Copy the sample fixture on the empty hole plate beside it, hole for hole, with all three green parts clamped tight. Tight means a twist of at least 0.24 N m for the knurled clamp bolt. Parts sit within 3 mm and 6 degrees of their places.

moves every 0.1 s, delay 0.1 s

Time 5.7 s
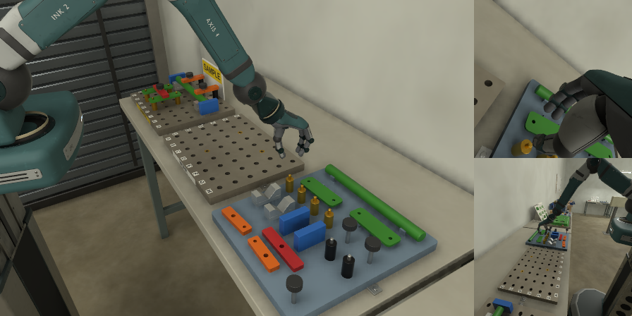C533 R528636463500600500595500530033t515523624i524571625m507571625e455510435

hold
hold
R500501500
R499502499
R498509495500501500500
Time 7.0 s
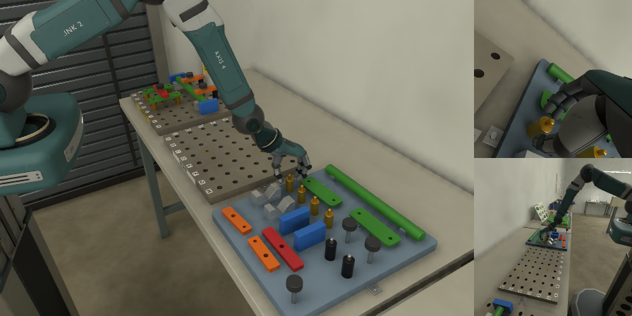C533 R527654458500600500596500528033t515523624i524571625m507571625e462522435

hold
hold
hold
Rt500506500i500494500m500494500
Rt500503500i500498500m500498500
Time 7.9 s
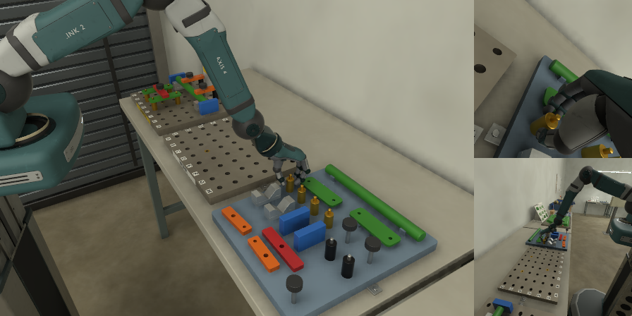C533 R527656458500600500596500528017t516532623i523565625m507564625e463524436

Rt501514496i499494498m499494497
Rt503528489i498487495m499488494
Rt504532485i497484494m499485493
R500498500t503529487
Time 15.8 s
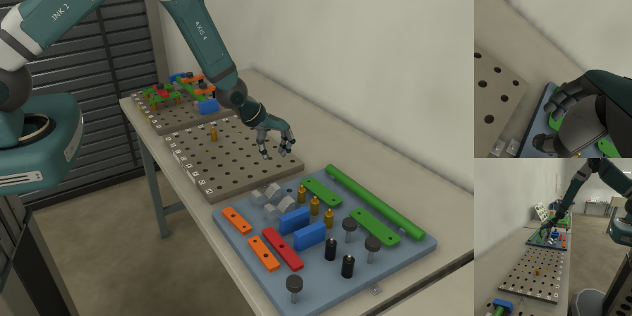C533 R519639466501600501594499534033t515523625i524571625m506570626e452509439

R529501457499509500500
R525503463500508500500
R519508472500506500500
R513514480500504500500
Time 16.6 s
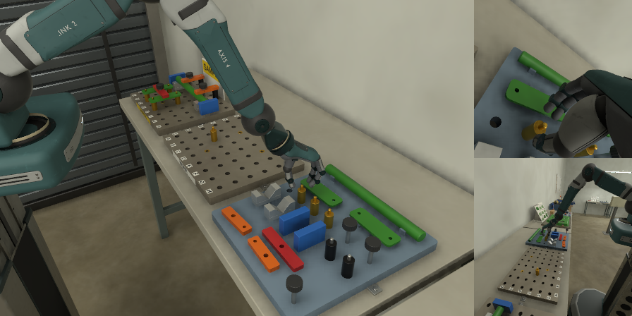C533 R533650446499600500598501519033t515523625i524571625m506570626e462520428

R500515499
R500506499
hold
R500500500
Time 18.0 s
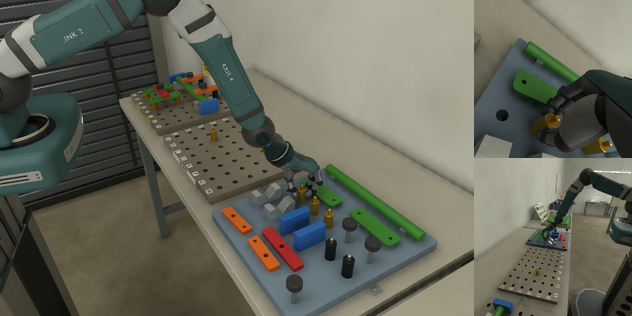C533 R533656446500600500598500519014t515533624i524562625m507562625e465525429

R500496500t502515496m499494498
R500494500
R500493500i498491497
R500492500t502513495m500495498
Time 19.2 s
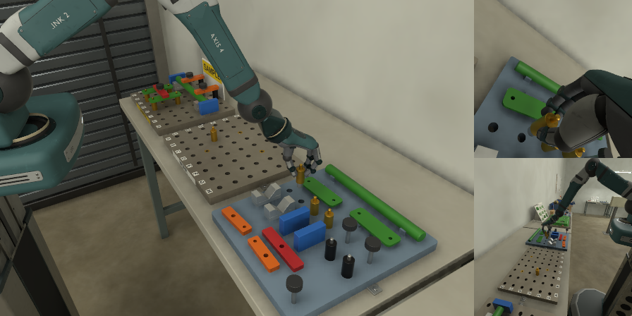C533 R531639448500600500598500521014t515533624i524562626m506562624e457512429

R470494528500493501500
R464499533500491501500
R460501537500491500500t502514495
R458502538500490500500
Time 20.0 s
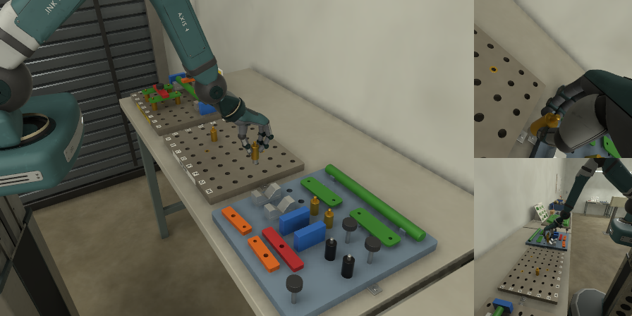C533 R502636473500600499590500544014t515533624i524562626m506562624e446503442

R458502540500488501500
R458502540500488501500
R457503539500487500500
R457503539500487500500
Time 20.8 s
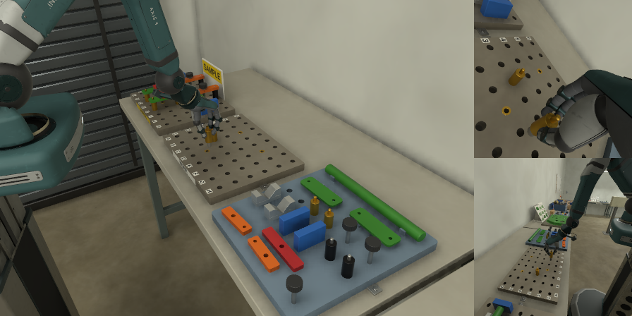C533 R468639504500600499568501574014t514533624i524562625m506562624e432503461

R463503533501489500500
R470507526500491500500
R479514519500494500500
R487518512500496500500
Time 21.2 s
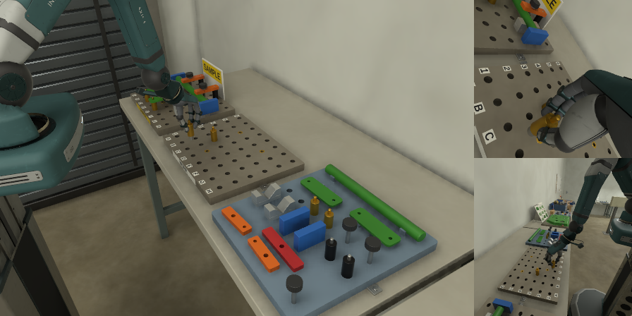C533 R453641517501600499555501583014t514533624i524562625m506562624e425504468

R493518507
R496513503
hold
R499501500
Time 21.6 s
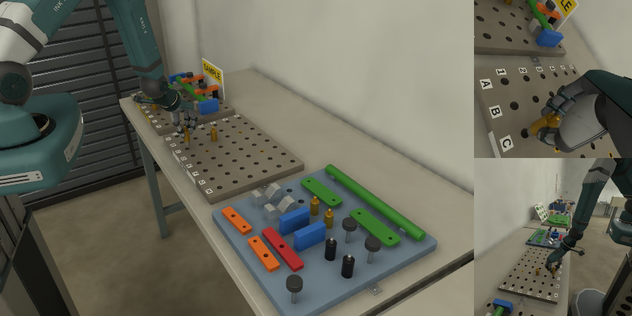C533 R450648520500600499552501585014t514533624i524562625m506562624e425510474

hold
hold
R500500499502502501500
R499502498503504501500
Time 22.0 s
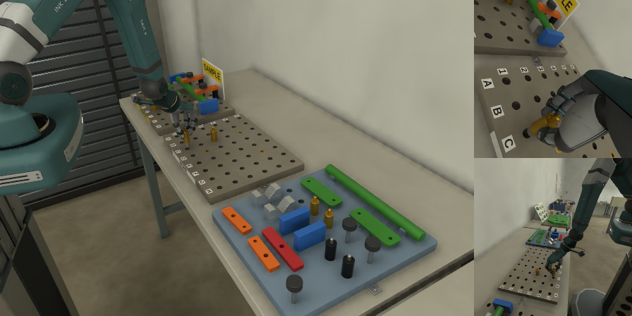C533 R450649521500600500553500585014t514533624i524562625m506562624e425511474

R499506498
R500508499
R500509500
R500510500
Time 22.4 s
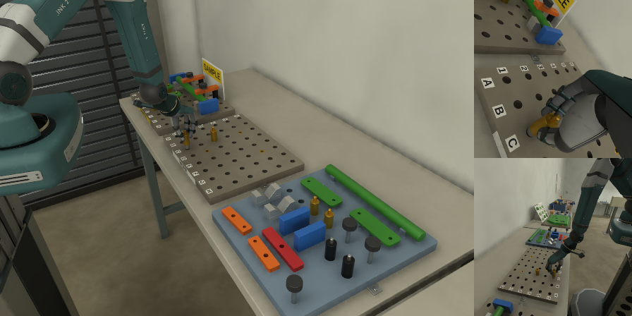C533 R449651520499600502555499584014t514533624i524562625m506562624e426513475

R500510500
R500509500
R500506499
hold
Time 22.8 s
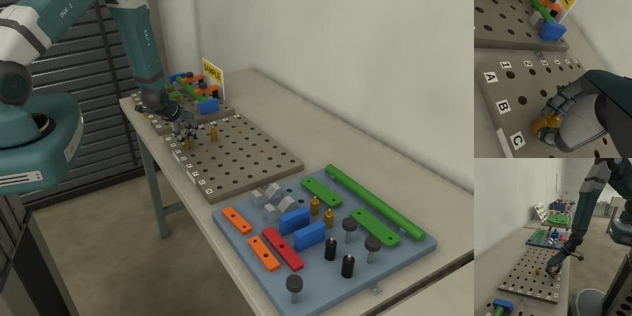C533 R449655520499600502555499584014t514533624i524562625m506562624e427517477

Rt503516495i498488496m500496499
hold
R500501500t502512496i498491497m500497499
Rt501504499i499497499m500499500
R500500500t500499500i500501500m500501500
Rt500497500i500503500m500503500
Rt500495500i500505500m500505500
Rt500491500i500509500m500509500
Rt501493500i500506500m500506500
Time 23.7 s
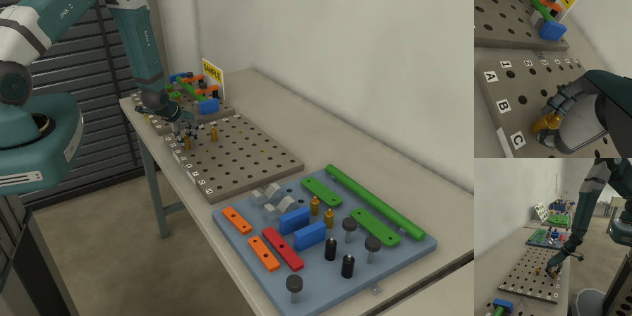C533 R449656520499600502555499584020t514530624i524565625m506565625e427517477

hold
R500498500
R500486500
R500473499
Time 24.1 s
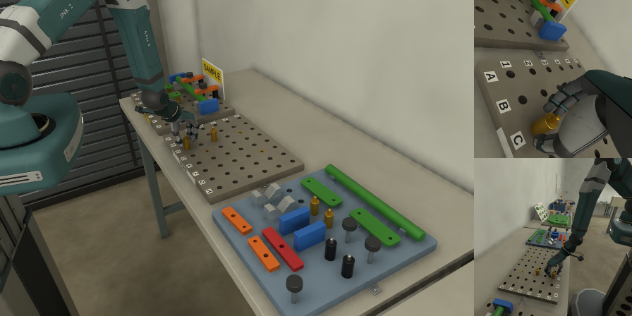C533 R449655520499600502555499584033t515523624i524571625m506571625e427517477

R502467498500501500500
R505469495500502500500m500500501
R511476489500504500500
R517485482500506500500
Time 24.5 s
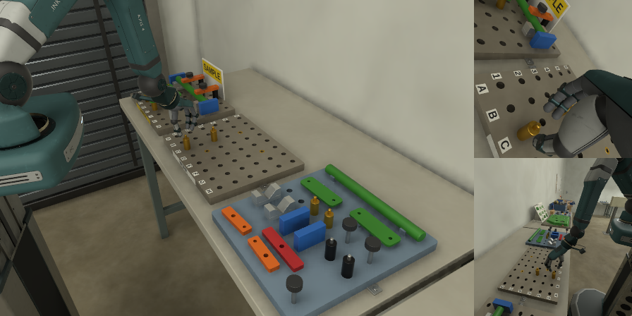C533 R450643519499600502556499583033t515523624i524571625m506571625e424507471

R527492474500508500500
R534498467499510500500
R539500463499512500500
R541500460500513500500
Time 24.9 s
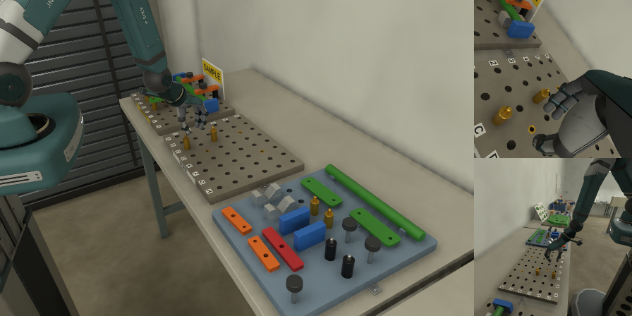C533 R460639510499600502565499576033t515523624i524571625m506571626e428503464

R542499459500513500500
R543499458499513500500
R543500458499513500500
R542500458500513499500
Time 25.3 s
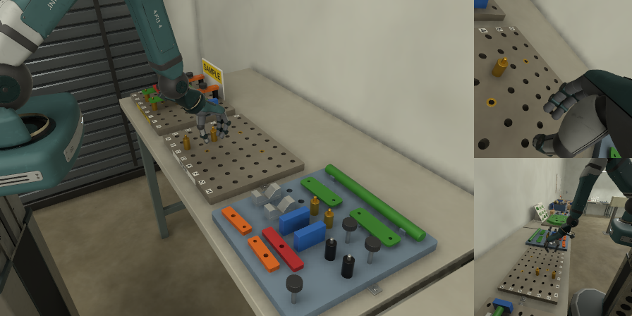C533 R477639494499600502578499562033t515523624i524571625m506571626e437503455

R542500458500513499500
R543499458499512500500
R543499458499512500500
R542500458499512500500
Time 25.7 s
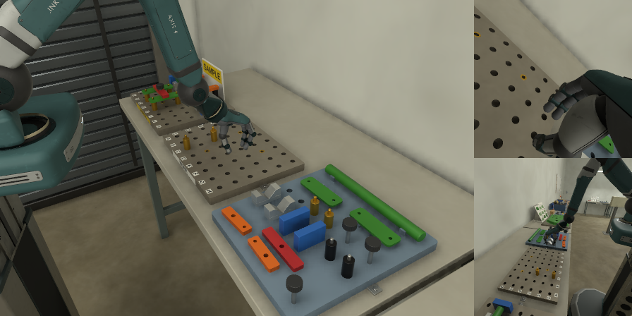C533 R494639477500600501588500547033t515523624i524571625m506571626e445504446

R541500458499511499500
R542500458499511499500
R542499458500511500500
R542499457500510500500
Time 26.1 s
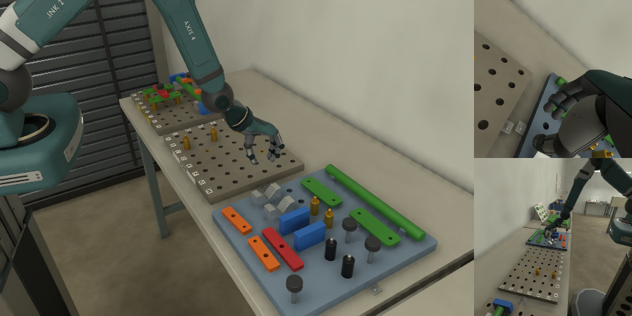C533 R512639461500600501595500532033t515523624i524571625m506571626e451506436

R541499458499509499500
R540500459499509499500
R536501463500508500500
R530503468500506500500
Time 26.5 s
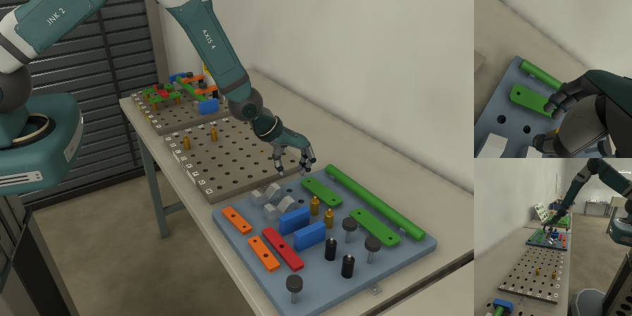C533 R529639445500600500598500518033t515523624i524571625m506571626e457511427

R522509476499504499500
R514518484500503499500
R508527491
R504533496
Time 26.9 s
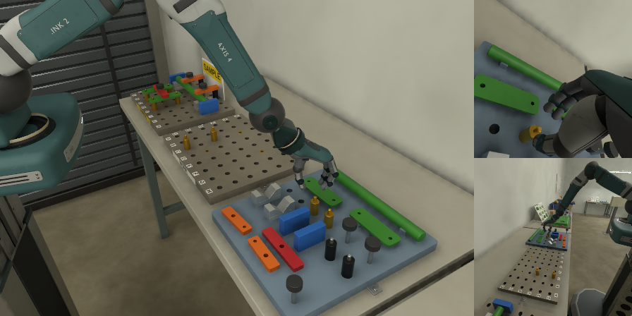C533 R539643435500600500599500511033t515523624i524571625m506571626e462517422

R501530498
R500521499
R499511500
hold
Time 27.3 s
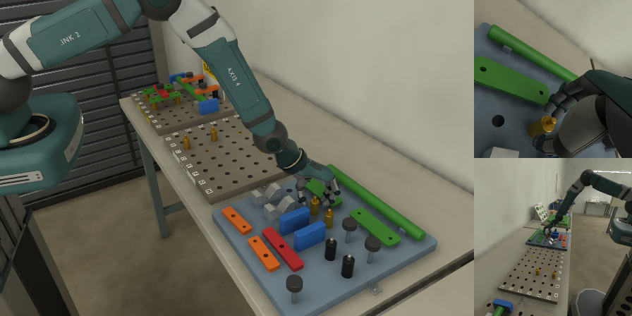C533 R540655434500600500599500510033t515523624i524571625m506571626e466527422

hold
hold
Rt500511501i500489500m500489500
Rt500508499i499495499m500495498
R499500499t500503500i500496500m500496499
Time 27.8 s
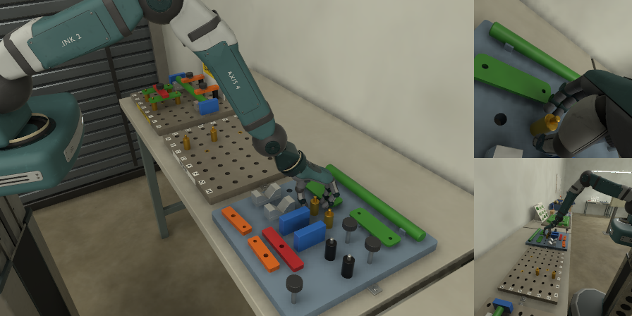C533 R540656434500600500599500510029t515525624i524569626m506569626e467527422

Rt500504500i500496500m500496500
Rt501511497i499494499m500494499
R500500500t503525490i498487495m500488495
Rt502522491i498489496m500490495
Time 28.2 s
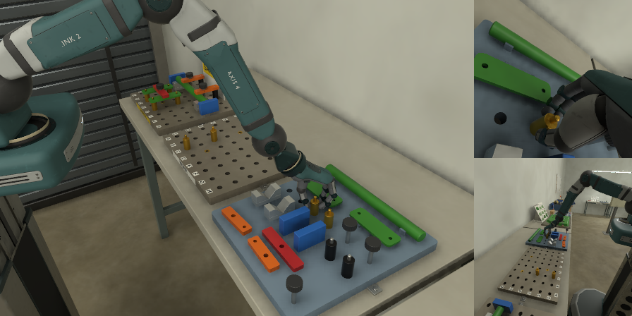C533 R540656434500600500599500510016t515532624i524563626m506562625e467527422

Rt502521492i498487496m499490496
R500498500m499489496
R500497500
R500494500t502520493i498488496m500491496
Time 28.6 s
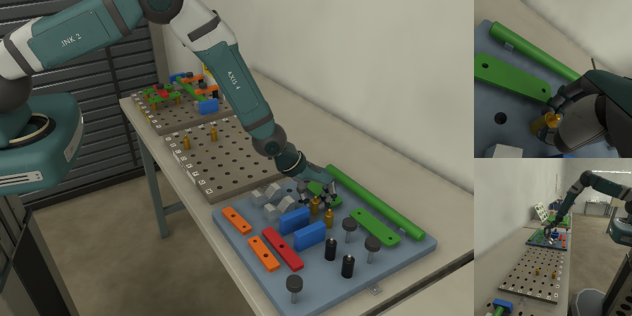C533 R540655434500600500599500510013t516533623i524562625m506561625e466527422

R500492500t501518493i498489496m500492496
R500491500t501517495i498490497
R500490500t501516495m500493497
R500486500t501517494m500492497
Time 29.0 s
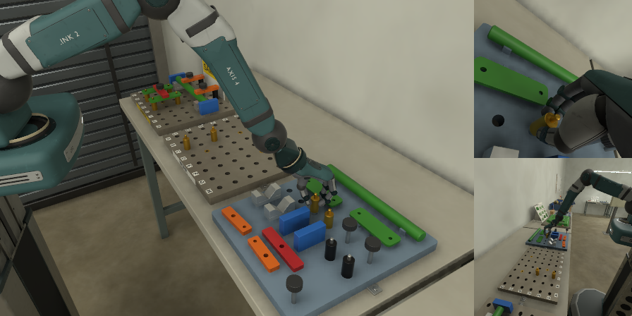C533 R540653434500600500599500510013t515533624i524562625m506561625e466525422

R500481500
R499475502
R496471505500499501500t501516495i499491497m499493497
R493471510500498501500t501515495
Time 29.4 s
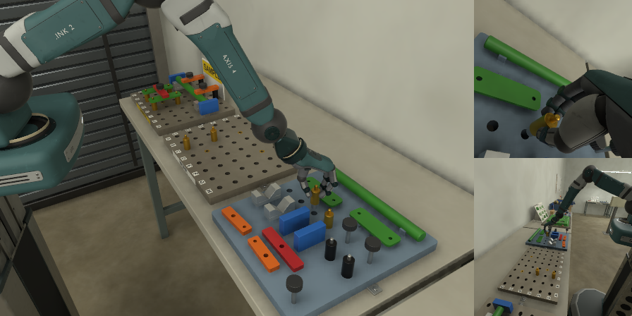C533 R540646434500600500599500510014t515533624i524562625m507561625e463519422

R489476515500497500500
R484484523500495500500
R478493531500493500500
R473499537500492500500
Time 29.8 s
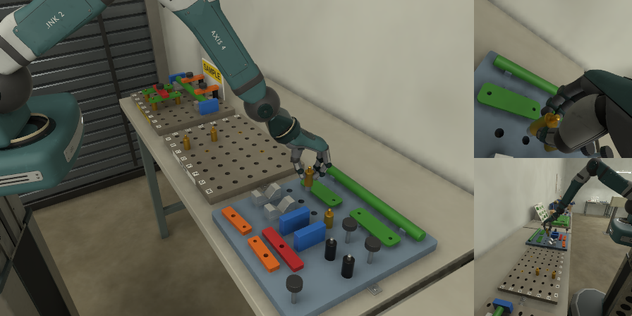C533 R535636440500600500599500515014t515533624i524562625m506561625e457511425

R470502541500491500500
R469502544500490501500
R469503545500490501500
R468503545500490500500
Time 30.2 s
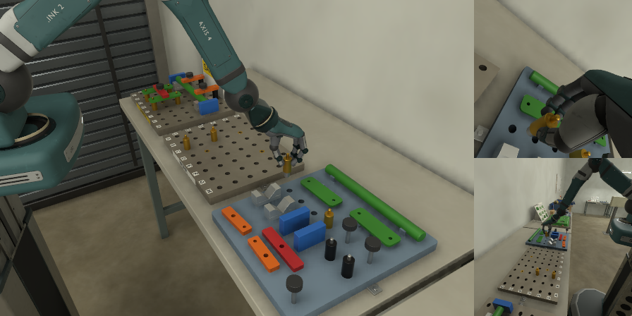C533 R523636456500600500596500528014t515533624i524562625m506561625e453507432

R468503545500489500500
R468502545500489500500
R468503545500489500500
R468503545501489500500
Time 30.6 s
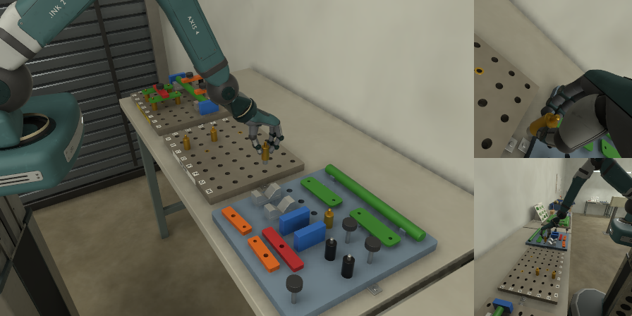C533 R510637474500600499591500542014t515533624i524562625m506561625e449506442

R467503545500489501500
R468503545500489501500
R468503545501489500500
R470503541501490500500
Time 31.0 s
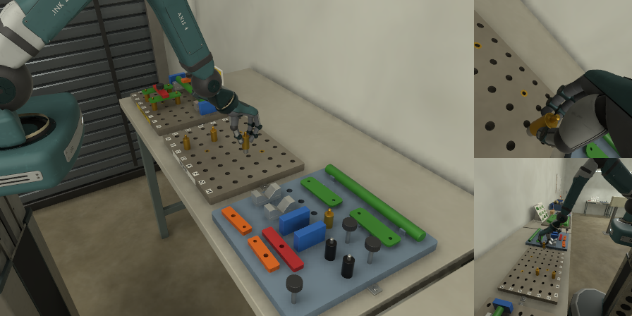C533 R497639492500600499583500556014t515533624i524562625m506561625e444506452

R473504536500491500500
R479508529500493500500
R484514521500495500500
R490517513500497500500
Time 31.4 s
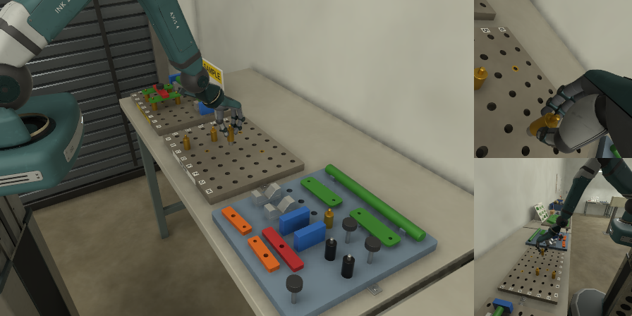C533 R485642507500600500574500567014t515533624i524562625m506561625e439510461

R495517507
R497513503
hold
hold
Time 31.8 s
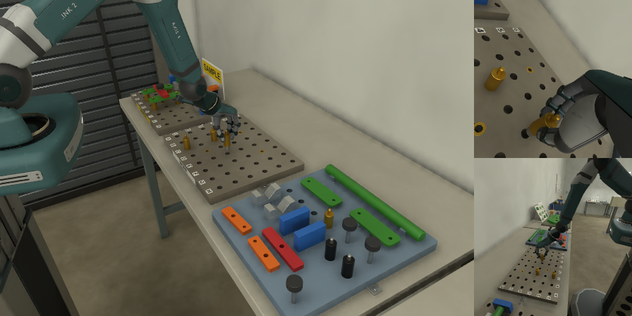C533 R483649510500600500572500569014t515533624i524562625m506561625e441514464

R500499500500500500500
hold
R500500499501500499500
R499501498502500498500
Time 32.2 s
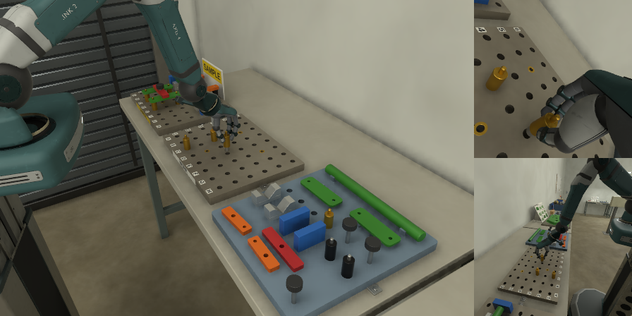C533 R483649510500600500572500569014t515533624i524562625m506561625e441514464

R499503498502500498500
R500507498
R500509499
R500510500
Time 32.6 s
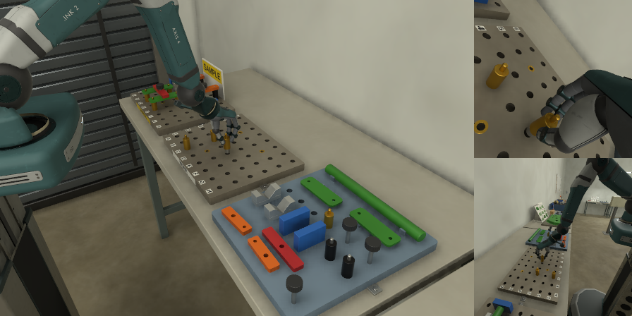C533 R483651509502600502572497569014t515533624i524562625m506561625e442517465

R500510500
R500510500
R500507500
hold
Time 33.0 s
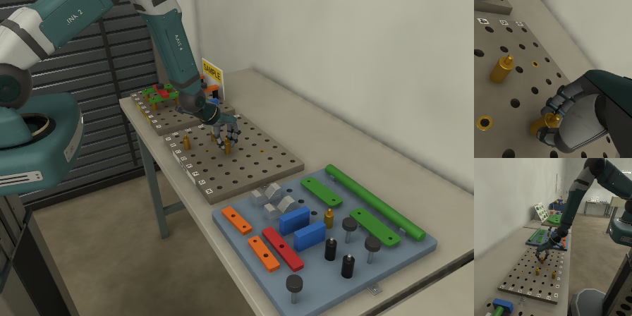C533 R483655510502600502572497569014t515533624i524562625m506561625e443520466

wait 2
R500501500t501511497i498493498m500495498
R500500500t500504499i499498499m500498499
Rt500499500i500501500m500501500
Rt500497500i501503500m500503500
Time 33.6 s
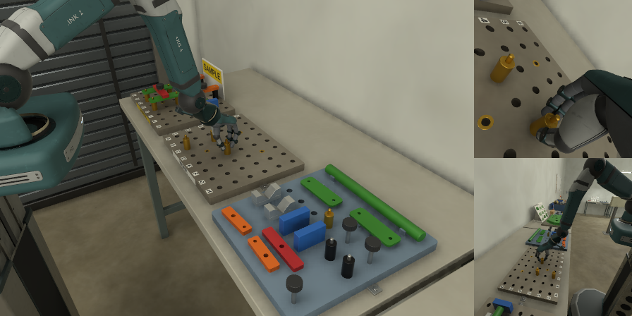C533 R483655510502600502572497569016t515532624i524563625m506562625e443520466

Rt500495500i500505500m500505500
Rt500492500i500508500m500509500
Ri499506500m500507500
Rt500496500
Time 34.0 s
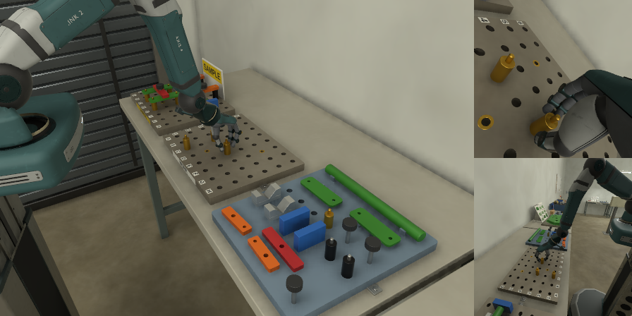C533 R483655510502600502572497569029t515525624i524569625m506569625e443520466

R500498499
R500486499
R500474499
R502468498500501500500
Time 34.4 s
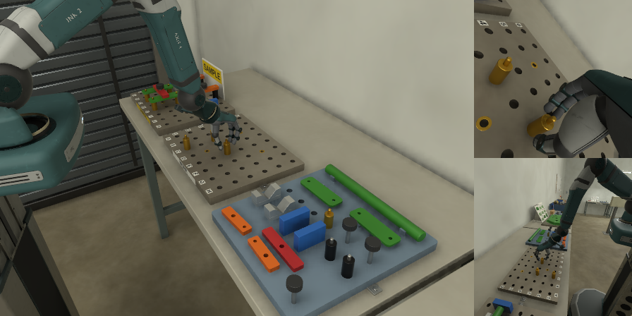C533 R483652509502600502572497569033t515523624i524571625m506571625e442518466

R504469495500502500500
R508476489500503500500
R513485481500505500500
R520492472500507501500
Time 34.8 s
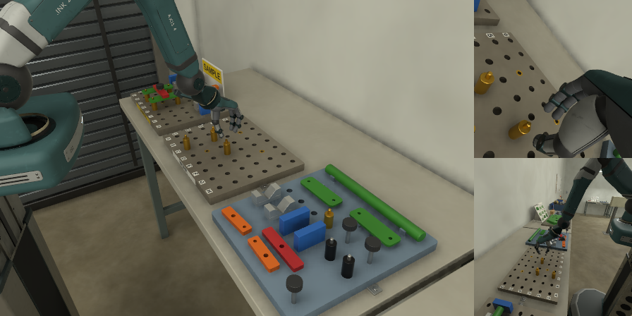C533 R485640506503600502575497566033t515523624i524571625m506571625e439509460

R526497464499509501500
R530499458499511500500
R532500455500512500500
R532500454500512500500
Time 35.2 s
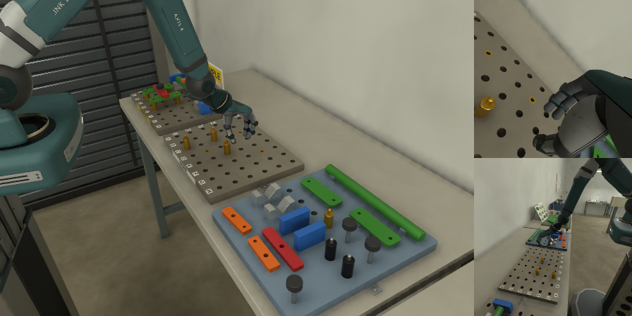C533 R496639491502600502583498555033t515523624i524571625m506571625e443507453

R532500453499511500500
R533500453499511500500
R533499452499512500500
R533499452500512500500
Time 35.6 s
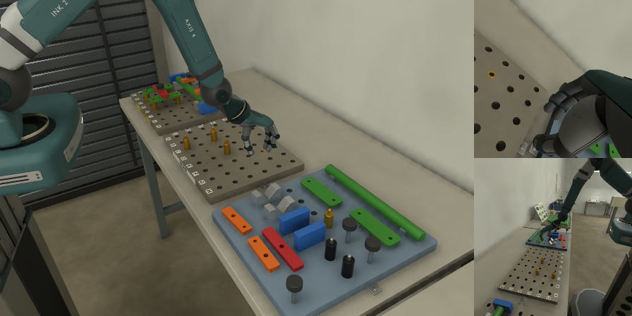C533 R510639473502600501591498541033t515523624i524571625m506571625e449507443

R532499453500511500500
R532499453499510500500
R532500453499510501500
R532500452500510500500
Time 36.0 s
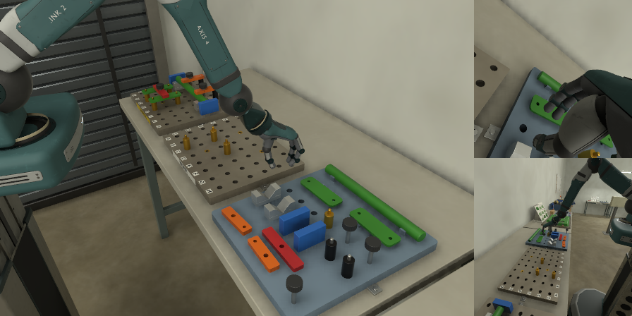C533 R523639454501600500597499526033t515523624i524571625m506571625e454509433

R532499453500510500500
R532499453500510500500
R531500454500509500500
R527501459499507500500
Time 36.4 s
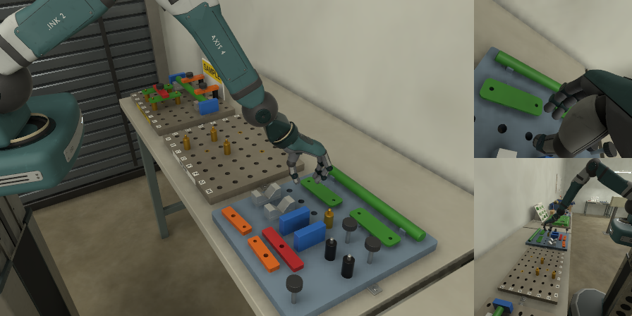C533 R537639436500600500599500511033t515523624i524571625m506571625e459513424

R522504466499506500500
R516511475500504500500
R511518483500503500500
R505527491
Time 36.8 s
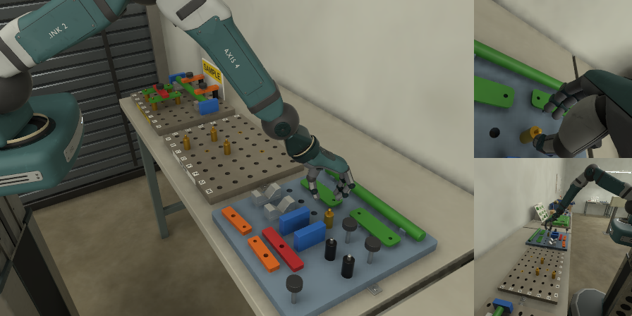C533 R545642423499600500600501504033t515523624i524571625m506571625e463518417

R502532496
R500529498500500499500
R500521499
R500511500
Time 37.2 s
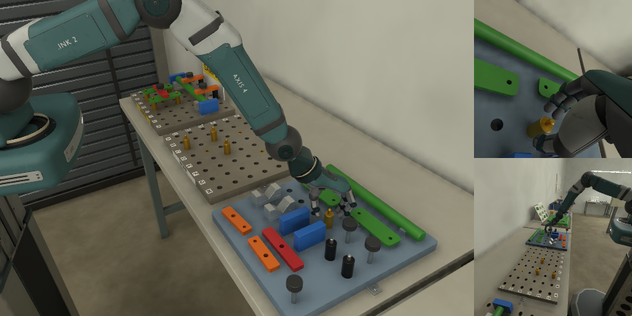C533 R546654422500600500600500503033t515523624i524571625m506571625e467528416

R500503500
hold
hold
Rt500505500i500494500m500495500
Rt501503500i500497500m500499500
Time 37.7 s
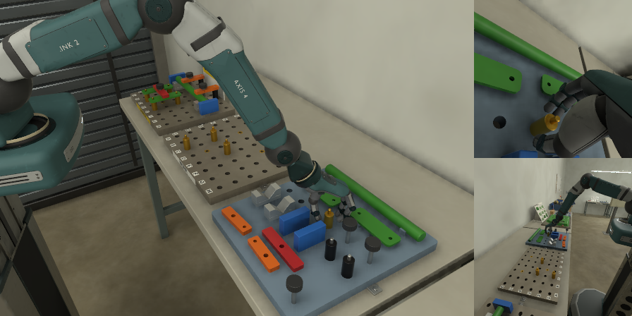C533 R546656422500600500600500503031t515524624i524570625m506570625e468530416

R499500500t501515497i499493498m500494498
Rt500503500i500495500m500496500
Rt500501501
Rt500494501i501503500m500498501
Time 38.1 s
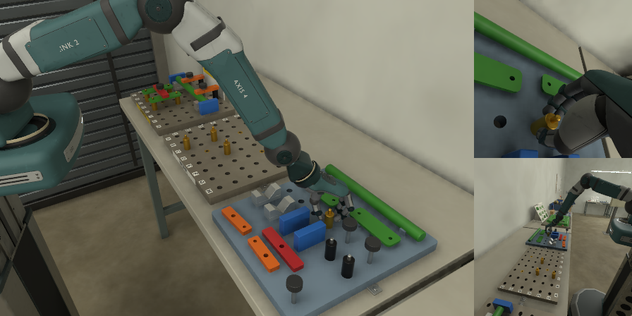C533 R546655422500600500600500503019t515530624i524564625m506565625e468530416

Ri500504500m500496501
R500498500m500496500
R500496500t501512497i499494499m500496498
R500494500t502527492i498485497m500491495
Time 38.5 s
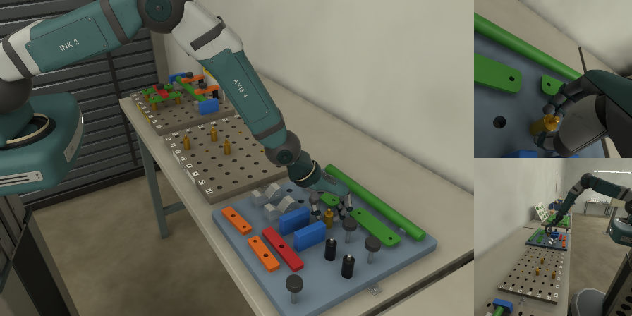C533 R546655422500600500600500503020t516529624i524566625m506561625e468529416

R500492500t504536484i498480493m499486492
R500490500t502525490i498486495m499488494
R500489500t501519493i498488496m500490495
R500484500t501517494m501492496
